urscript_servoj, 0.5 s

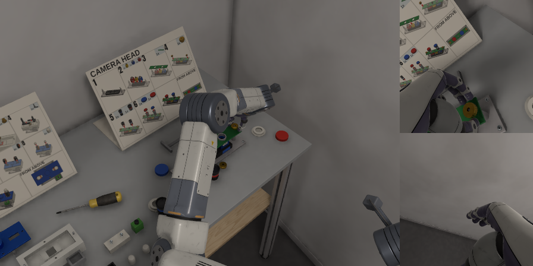R joints 117 13 -83 93 -100 96 -101, 518 43 275, 0 0 -100, 100 0 0, 96, tips 15 -12 123, 21 106 124, 4 106 125, -13 107 122, -28 104 102. L joints -34 134 -22 72 113 -62 106, 410 739 81, 1 0 -100, 46 -89 0, 30, tips 15 -24 124, 24 -70 126, 7 -69 125, -10 -40 66, -22 -39 60. Torso joints 606. Base. Camera -17 -206 1097, 21 67 -72, 95 -30 0
servoj([2.0399, 0.2272, -1.4433, 1.6302, -1.7385, 1.6678, -1.7573]) # right
rq_move(0) # right
set_thumb([0.015, -0.012, 0.123]) # right
set_index([0.021, 0.106, 0.124]) # right
set_middle([0.004, 0.106, 0.125]) # right
set_ring([-0.013, 0.107, 0.122]) # right
set_little([-0.028, 0.104, 0.102]) # right
servoj([-0.5853, 2.3335, -0.3825, 1.2541, 1.9686, -1.0740, 1.8508]) # left
rq_move(174) # left
set_thumb([0.015, -0.024, 0.124]) # left
set_index([0.024, -0.070, 0.126]) # left
set_middle([0.007, -0.069, 0.125]) # left
set_ring([-0.010, -0.040, 0.066]) # left
set_little([-0.022, -0.039, 0.060]) # left
set_torso([0.606])
set_base([0.000, 0.000, 0.0000])

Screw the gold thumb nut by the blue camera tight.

servoj([2.0403, 0.2312, -1.4417, 1.6345, -1.7373, 1.6681, -1.7562]) # right
servoj([-0.8988, 2.3253, -0.2133, 0.8423, 2.2501, -1.5024, 2.1087]) # left
rq_move(173) # left
set_ring([-0.010, -0.041, 0.065]) # left
set_base([0.000, 0.000, 0.0004])
